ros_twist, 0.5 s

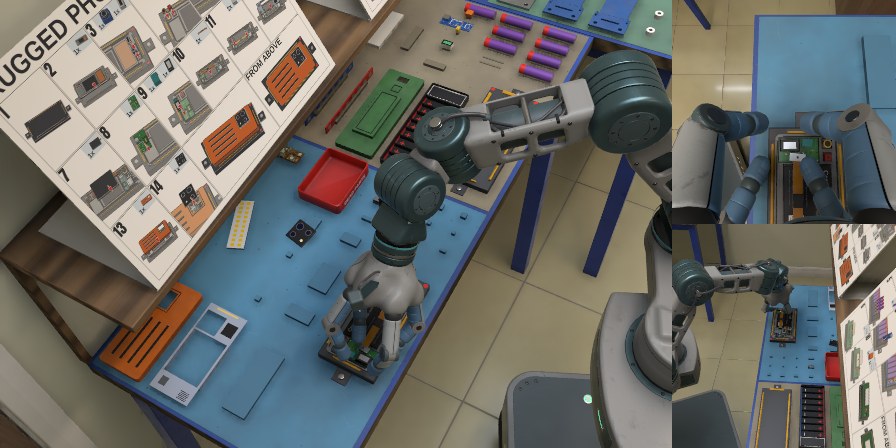R 516 54 58, 21 45 -87, 39 -85 -35, 53, tips 0 -34 158, 34 0 158, 0 38 159, -34 0 157. Base. Camera 435 551 1061, 12 -58 -81, -99 -10 -8

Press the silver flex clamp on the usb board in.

twist: {linear: {x: 0.032, y: -0.008, z: 0.038}, angular: {x: 0.00, y: 0.00, z: 0.00}}
gripper: {position: 0.050}
thumb: {thumb_x: 0.000, thumb_y: 0.000, thumb_z: 0.000}
index: {index_x: 0.000, index_y: 0.000, index_z: 0.000}
middle: {middle_x: 0.000, middle_y: -0.010, middle_z: -0.003}
ring: {ring_x: 0.000, ring_y: 0.000, ring_z: 0.000}
cmd_vel: {linear: {x: 0.000, y: 0.000}, angular: {z: 0.000}}
